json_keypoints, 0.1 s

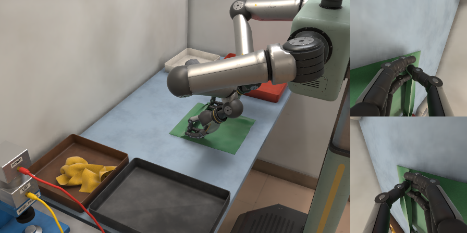R 458 -105 39, 71 0 -70, -70 0 -71, 0, tips 0 -7 145, 23 0 144, 0 12 147, -23 1 146. L 460 128 37, 72 0 -70, 70 0 72, 0, tips 0 6 144, 23 6 144, 0 -11 148, -23 0 145. Base. Camera -46 1226 933, 39 -73 -56, -88 -47 0
{"right": {"points": [372.4, -104.9, 123.1, 465.0, -105.2, 46.0, 450.6, -105.2, 31.5], "thumb": [0.0, -6.5, 144.9], "index": [23.0, -0.5, 144.2], "middle": [0.0, 11.5, 146.9], "ring": [-23.0, 0.8, 146.1]}, "left": {"points": [373.7, 128.1, 120.6, 466.5, 128.2, 43.8, 452.5, 128.3, 29.5], "thumb": [0.0, 5.5, 143.9], "index": [23.0, 5.7, 144.0], "middle": [0.0, -10.9, 148.2], "ring": [-23.0, 0.1, 145.0]}, "base": [0.0, 0.0, 0.000]}

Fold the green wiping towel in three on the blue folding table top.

{"right": {"points": [371.3, -104.5, 121.7, 464.4, -105.0, 45.3, 450.4, -105.1, 30.9], "thumb": [0.0, 3.4, 140.1], "index": [23.0, -1.3, 144.1], "middle": [0.0, 4.0, 144.5], "ring": [-23.0, -3.1, 144.4]}, "left": {"points": [371.5, 129.9, 117.7, 465.2, 129.9, 42.0, 451.4, 129.9, 27.5], "thumb": [0.0, -2.0, 140.3], "index": [23.0, 5.8, 144.0], "middle": [0.0, -0.5, 144.2], "ring": [-23.0, 2.8, 144.3]}, "base": [-0.1, -0.1, 0.000]}
